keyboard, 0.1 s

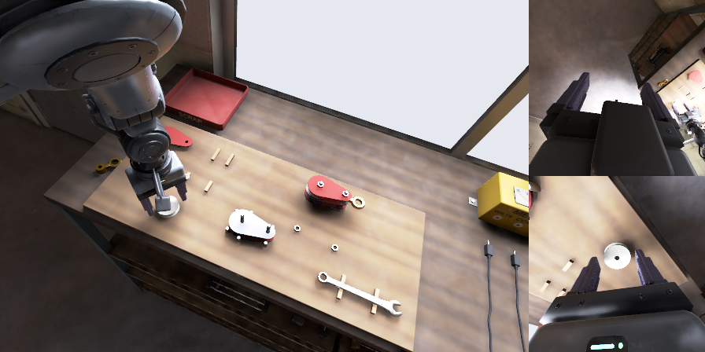R -164 579 329, -1 100 0, -84 0 -55, 63. L -654 283 581, 0 100 0, 100 0 5, 94. Camera 632, 7 82 57, 100 -9 0

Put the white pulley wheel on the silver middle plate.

R> f2
